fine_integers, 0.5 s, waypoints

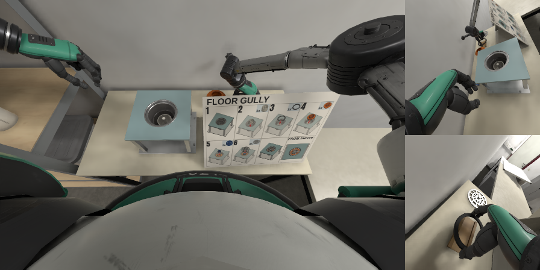R 532 -202 44, 0 0 -100, 6 -100 0, 92, tips 15 -6 124, 24 101 125, 6 102 125, -10 42 58, -22 41 52. L 401 342 274, 0 0 -100, -49 87 0, 18, tips 15 -30 125, 24 -63 125, 7 -63 126, -10 -40 66, -22 -39 59. Base. Head 0 62. Camera 82 0 573, 43 0 -90, 0 -100 0
53183,-20210,4384,31365,966,-1,9221,1456,-595,12390,2423,10074,12484,607,10177,12549,-1046,4167,5805,-2173,4093,5240,40065,34157,27364,-8030,30348,-7,1827,1464,-2991,12461,2410,-6325,12520,662,-6311,12558,-991,-4018,6569,-2166,-3869,5947,0,0,0,4,10804

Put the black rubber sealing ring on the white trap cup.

53063,-19455,14712,31089,4354,-9,7776,1506,359,12577,2351,9449,12638,609,9824,12551,-1063,4184,5794,-2122,4054,5254,40060,34153,27368,-8030,30346,-6,1813,1461,-3000,12461,2410,-6404,12514,664,-6305,12560,-994,-4030,6577,-2142,-3862,5940,19,-4,-2,6,10786
